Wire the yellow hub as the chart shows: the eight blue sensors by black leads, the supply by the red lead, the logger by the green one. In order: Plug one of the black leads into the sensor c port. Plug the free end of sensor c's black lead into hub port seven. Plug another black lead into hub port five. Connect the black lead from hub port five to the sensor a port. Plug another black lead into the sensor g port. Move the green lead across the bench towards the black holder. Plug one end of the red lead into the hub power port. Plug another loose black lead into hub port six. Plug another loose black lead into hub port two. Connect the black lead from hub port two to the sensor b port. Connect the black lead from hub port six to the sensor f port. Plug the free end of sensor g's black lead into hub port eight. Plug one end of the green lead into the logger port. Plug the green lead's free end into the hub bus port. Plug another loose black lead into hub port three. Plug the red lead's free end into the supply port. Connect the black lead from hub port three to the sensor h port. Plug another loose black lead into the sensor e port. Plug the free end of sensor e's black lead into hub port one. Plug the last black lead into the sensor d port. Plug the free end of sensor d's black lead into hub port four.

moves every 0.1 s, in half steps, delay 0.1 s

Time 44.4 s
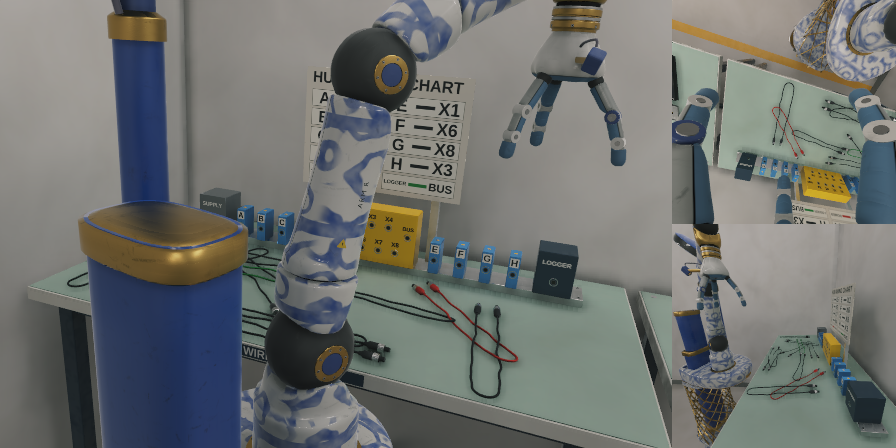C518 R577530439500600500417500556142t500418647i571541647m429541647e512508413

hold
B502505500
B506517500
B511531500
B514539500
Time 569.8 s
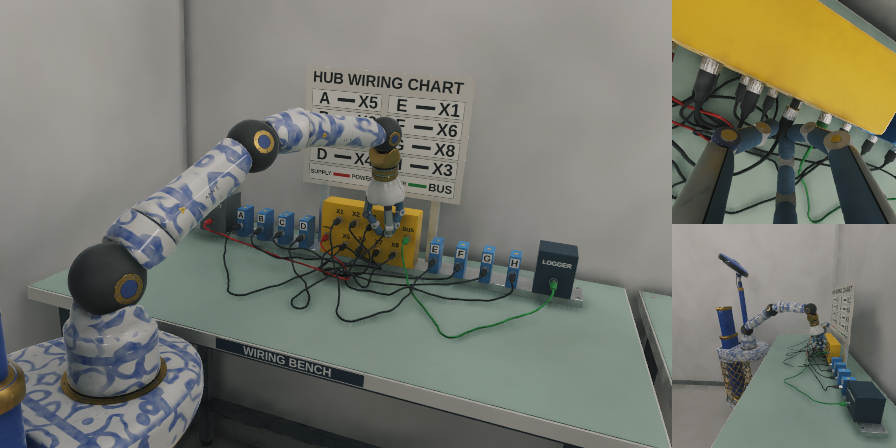C518 R538605568512596525591500458008t500485647i507509645m494507644e466548503

R501500506t500519490i487487489m512489491
Ri486487489m513489491
hold
hold
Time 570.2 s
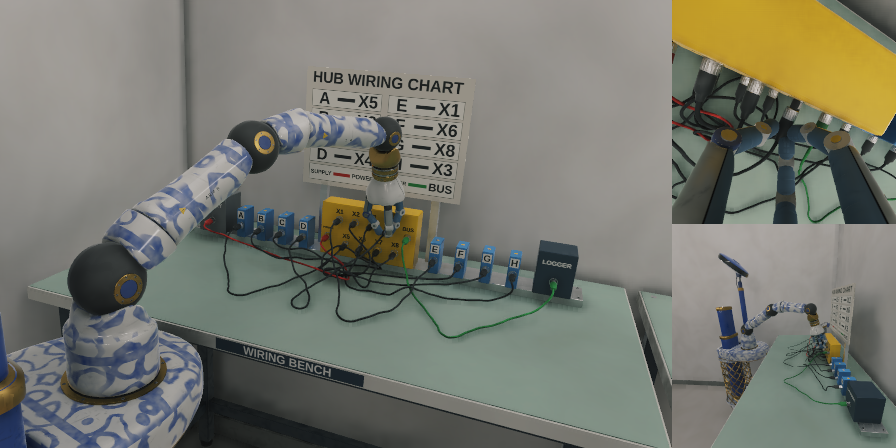C518 R538605569512596525591500458007t500486647i506509645m494507643e467548503

R499502496506500499500
R493504485509500496500
R490504477511500494500
R488502476509500494500e469456483
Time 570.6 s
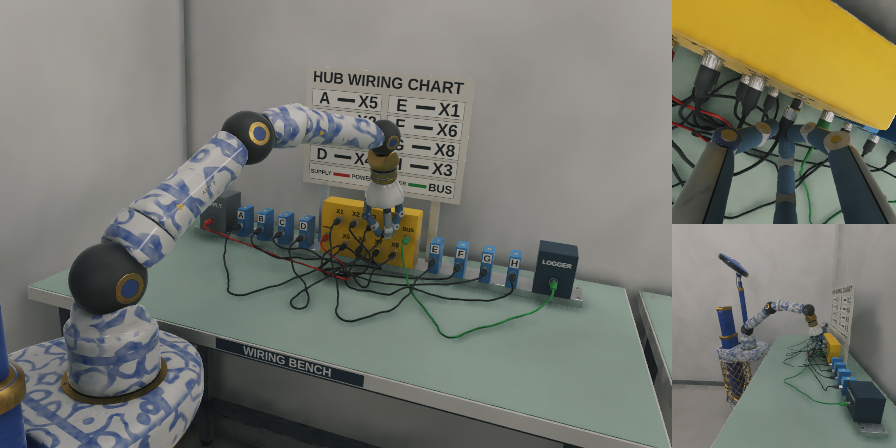C518 R537606567513595529591500458007t500486647i506509645m494507644e464544502

R493502485506500497500t500517492i489488492m510491493e480476491
R497500494502500500500t500514493i492490494m507492495
hold
hold
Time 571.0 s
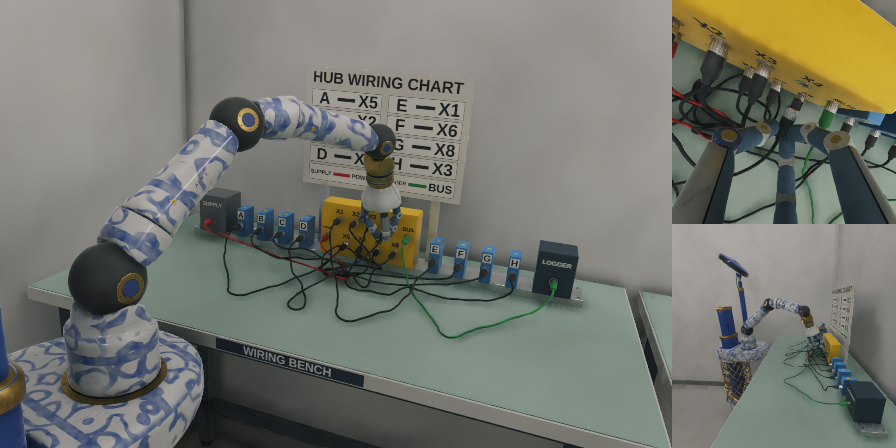C518 R536606564515593533591500458007t500485647i507509645m494507644e460538499

hold
hold
R503494508491500504500
R507492517481500507500
R507496519485500507500t500515493i490489493m508492494
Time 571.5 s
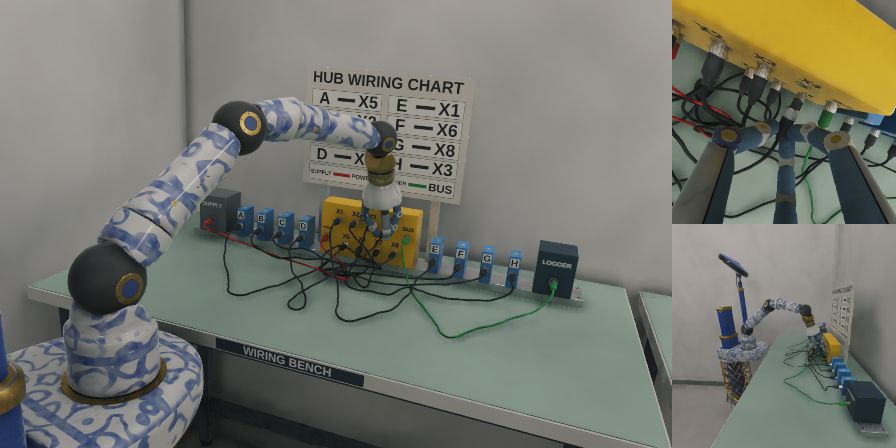C518 R536605565513595529591500458007t500485647i507509645m494507644e461539500

R504500511t500517491i488488491m510490492
R503498508t500515493i490489493m508492494
R503498508i491490493m507492495
R503500506
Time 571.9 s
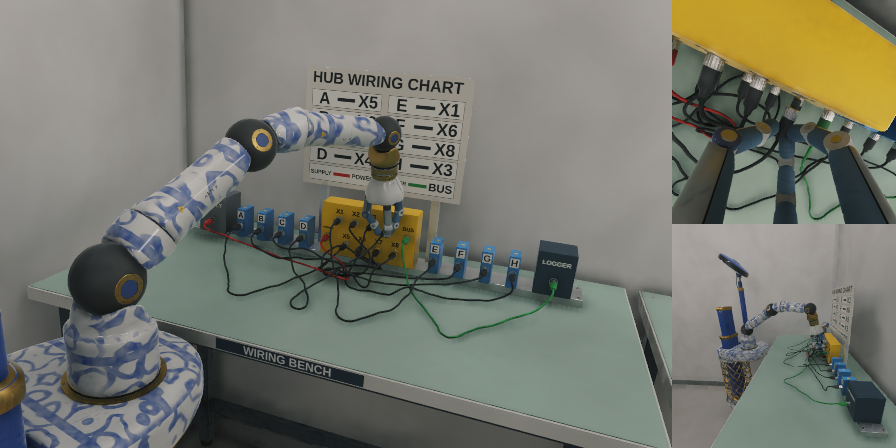C518 R537605568511596524591500458007t500485648i507509645m494507644e466548504

R503500504
R503498504
R501498504
R501498504
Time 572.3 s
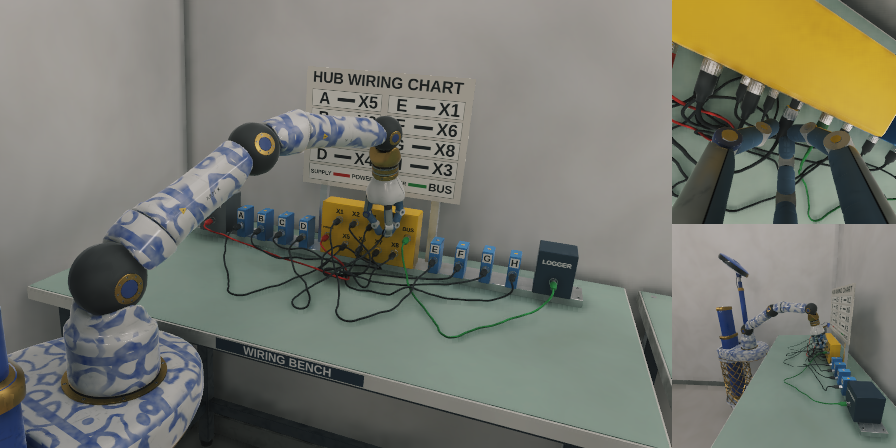C518 R538605569511596524591500458007t500486648i506509645m494507644e467549504

Rt500516492i489488492m509491493
Rt500518491i488487491m511490492
Rt500519490i486486489m513489490
Rt500522488i483485486m516487488
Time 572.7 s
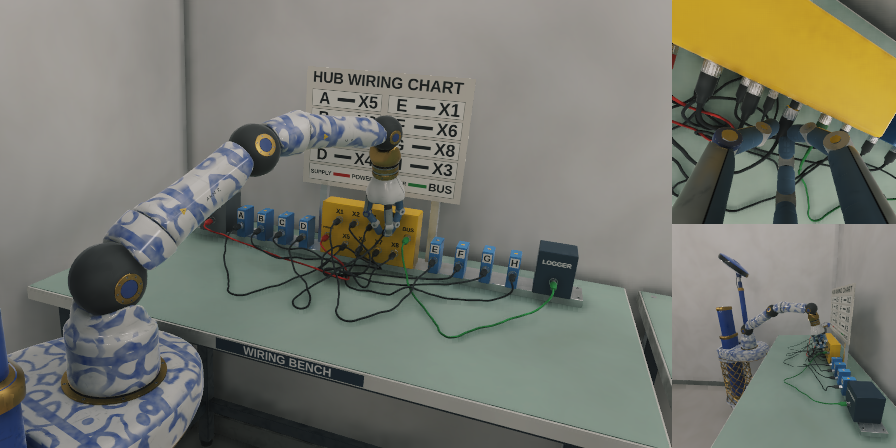C518 R538604569511596524591500458007t500486648i506509645m494507644e467549504

R500498502t500527483i477481479m522484481
R501496506t500528483i476481479
R503496508i476481478m522483480
R504498509
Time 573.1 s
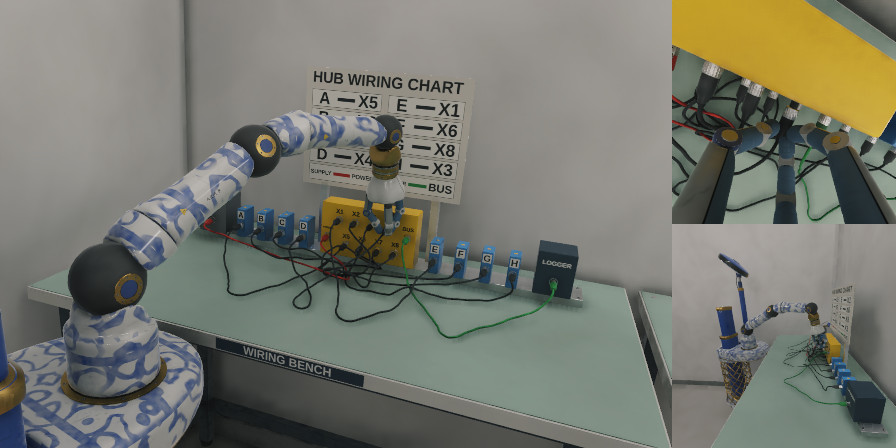C518 R538604569511596524591500458006t500486647i505509645m495507644e468551504

R504498511
R504498513
R507500515m523483480
R507498517
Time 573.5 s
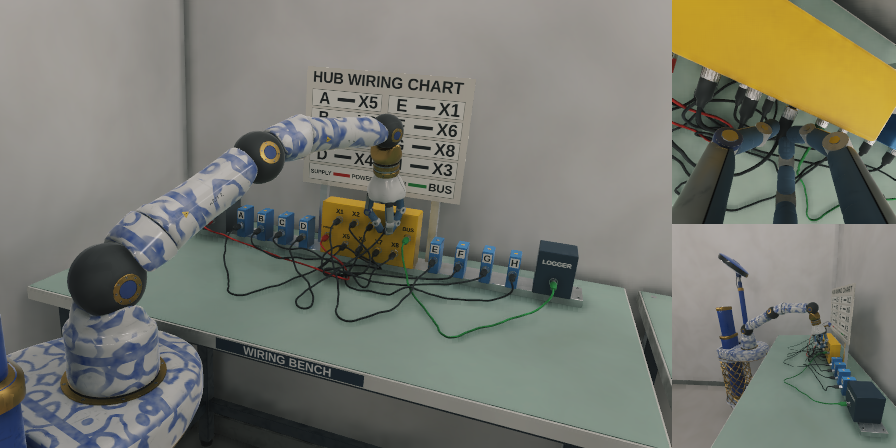C518 R538604570511597524591500458006t500486647i505509644m494507644e469553505

R507498517
hold
hold
hold
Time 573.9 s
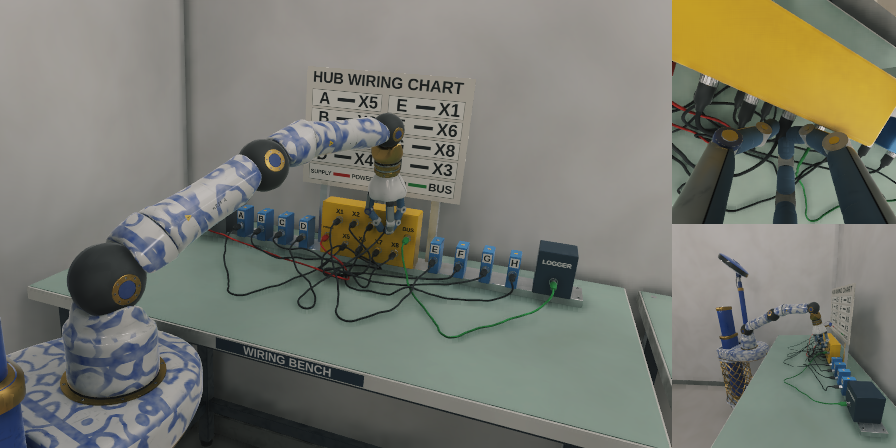C518 R538604571511597523591500458006t500486647i504509644m494507644e471557505

R503500504
R500500500
R499500496
R499500494
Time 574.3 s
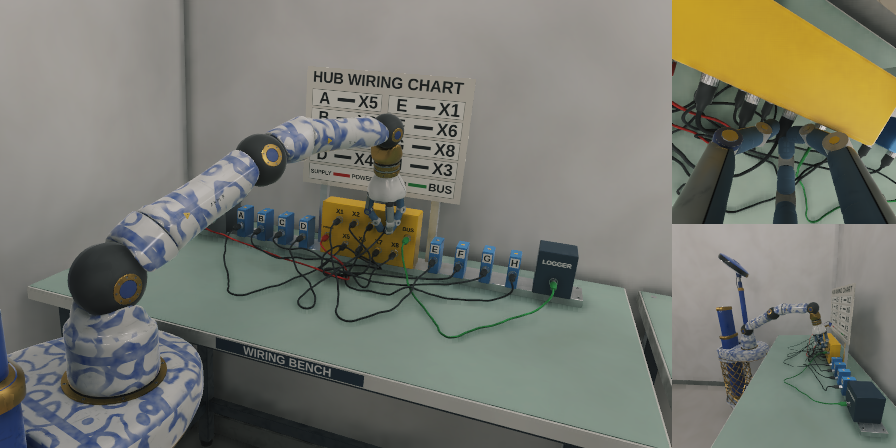C518 R538604571511596524591500458006t500486647i505509644m494507644e469553505

R499498494
hold
hold
R500498498t500527483i477482479m522484481
Rt500515490i488489488m511490490
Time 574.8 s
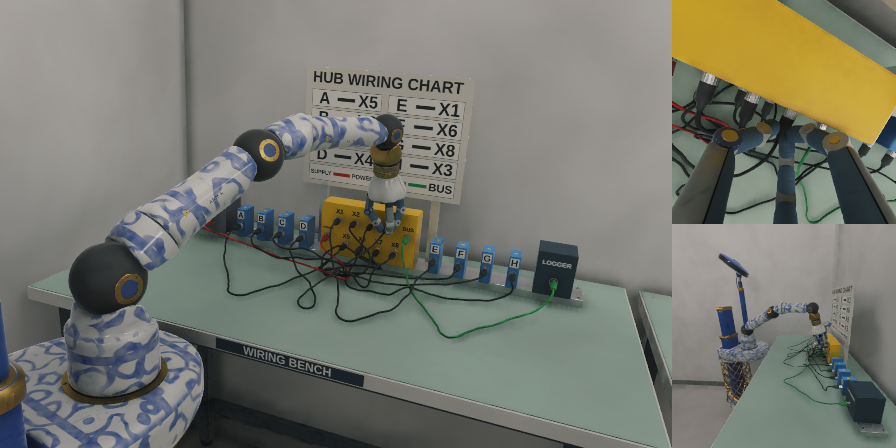C518 R538604571511596525591500458006t500486647i505509645m495507644e469552504

Rt500492498i511502500m488503501
R499496496t500477500i527512502m472513503
R499490494t500477500i529513503m470514504
R497484492t500479500i525511502m476512502
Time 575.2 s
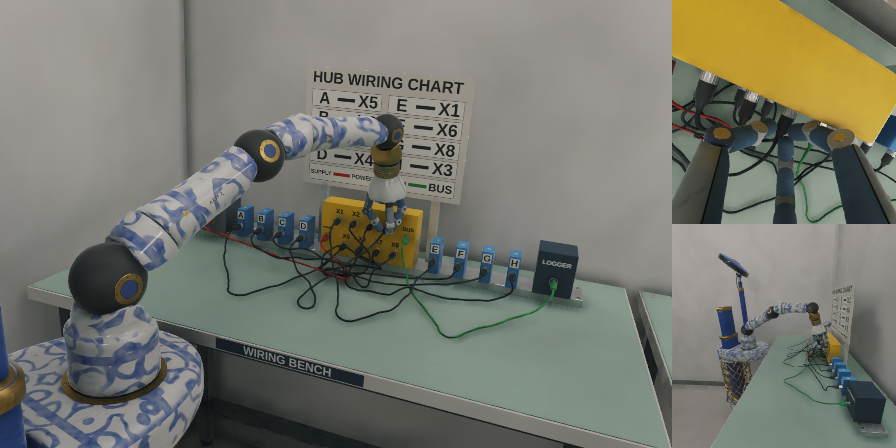C518 R538604570511596524591500458020t500478646i512511644m486509644e469552504

R494476489t500490499i522508501m489505500
R491462481t500496500i521507501m496502500
R485442464i519505500
R480426447i505500500
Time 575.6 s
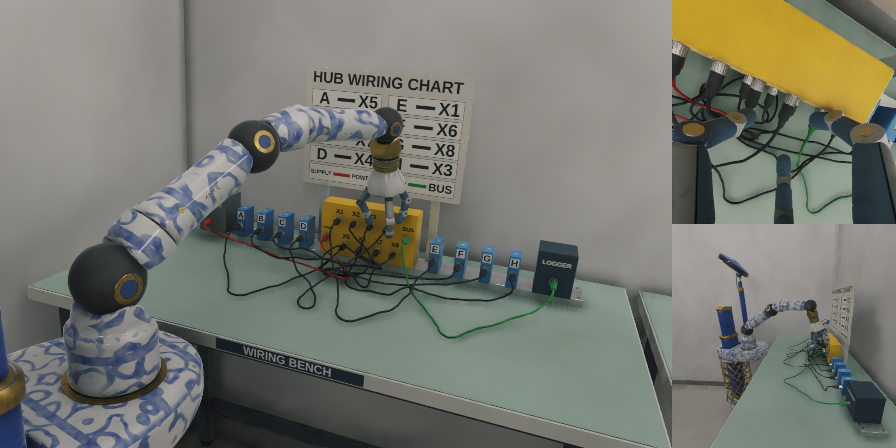C518 R537598567512596525590500457067t500458646i535522646m464520646e466547502

R474420434i496497500
R473424432
R477440439i495498500
R481454449
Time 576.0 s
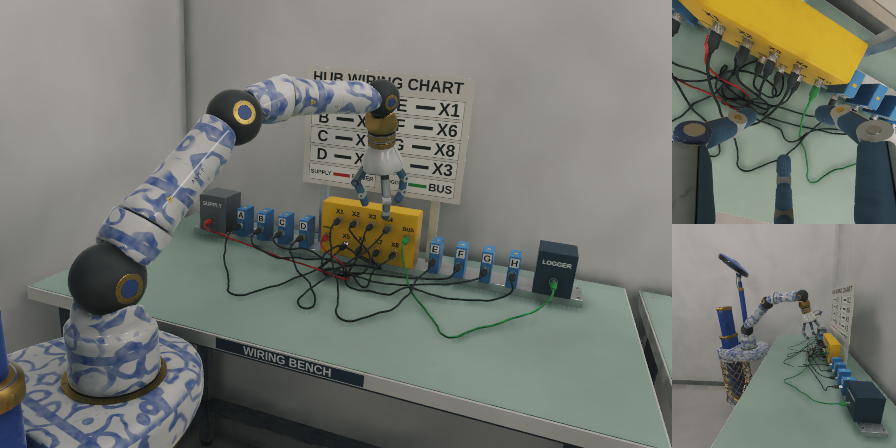C518 R532581553512596525591500457069t500458646i538521646m464521646e457530492

R485470462i498499500
R491480475
R496490489
hold
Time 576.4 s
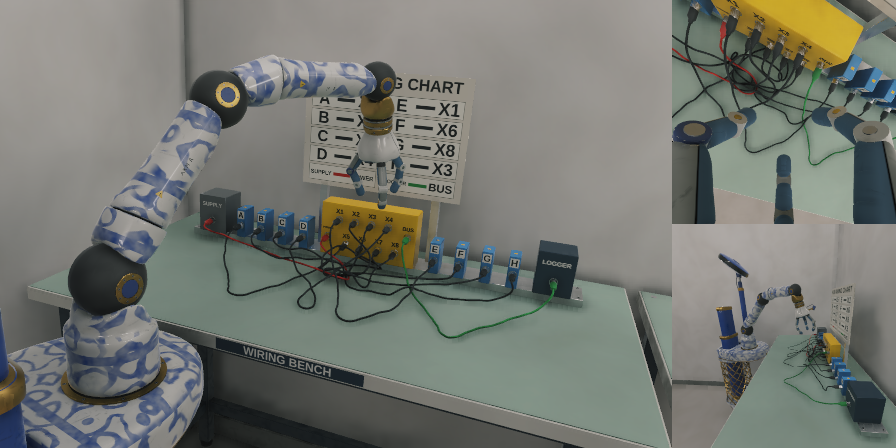C518 R530576546511596525591500457067t500458646i536521646m464521646e454526489

hold
hold
hold
hold
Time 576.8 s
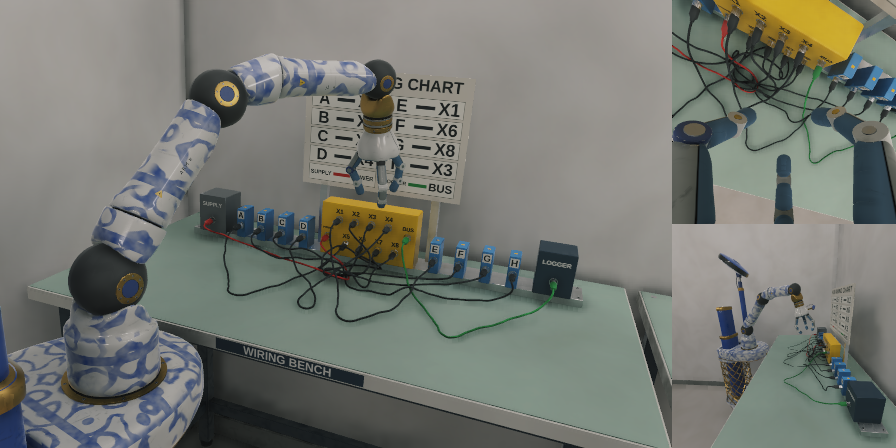C518 R529576546511596525590501457067t500458646i536521646m464521646e454526489

hold
hold
hold
hold
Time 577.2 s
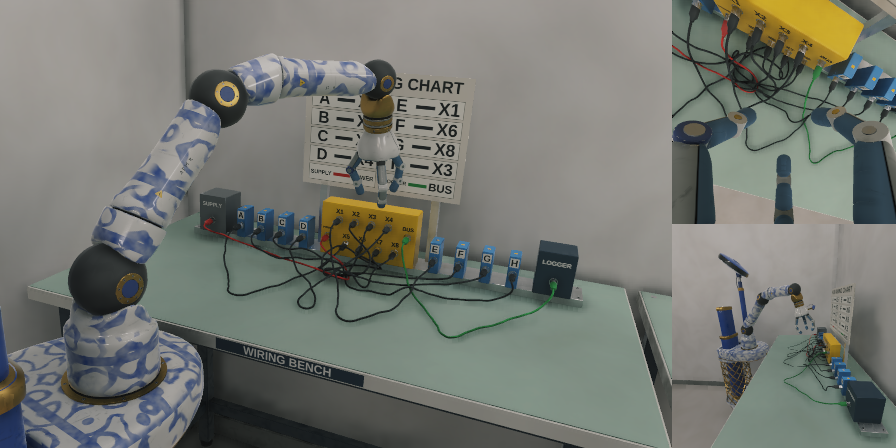C518 R529576546511596525590501457067t500458646i536521646m464521646e454526489

hold
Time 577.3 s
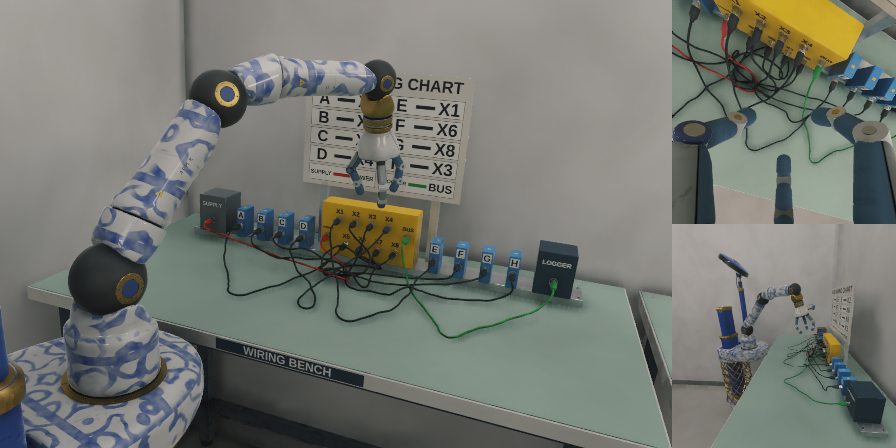C518 R529576546511596525590501457067t500458646i536521646m464521646e454526489

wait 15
R500500498
done
